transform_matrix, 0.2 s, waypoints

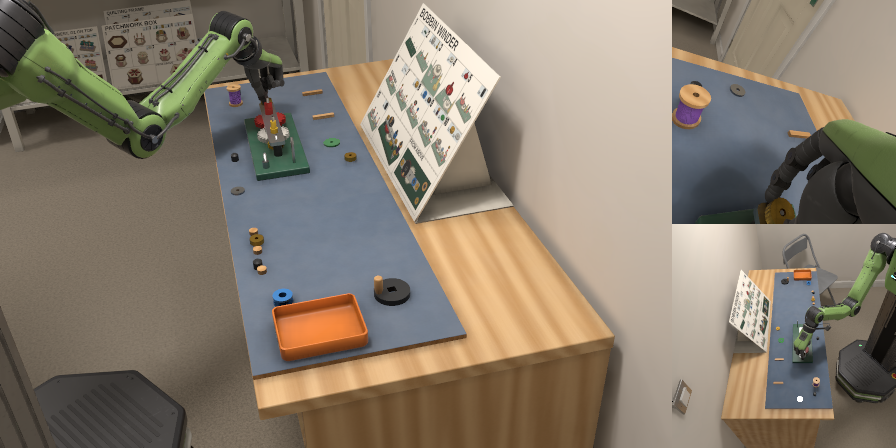R 642 -68 76, 1 -2 -100, 96 28 0, 2, tips 3 36 125, 27 60 125, 6 45 72, -10 42 63. Base. Camera -373 -1304 780, 58 60 -55, 68 -73 -6
matrix: -0.283 0.959 0.009 0.642 0.959 0.284 -0.021 -0.068 -0.022 0.002 -1.000 0.076; gripper: 0.002; thumb: 0.003 0.036 0.125; index: 0.027 0.060 0.125; middle: 0.006 0.045 0.072; ring: -0.010 0.042 0.063
base: 0.000 0.000 0.000

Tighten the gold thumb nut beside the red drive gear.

matrix: -0.284 0.959 0.009 0.643 0.959 0.284 -0.019 -0.069 -0.020 0.003 -1.000 0.076; gripper: 0.001; thumb: 0.000 0.035 0.124; index: 0.030 0.061 0.124
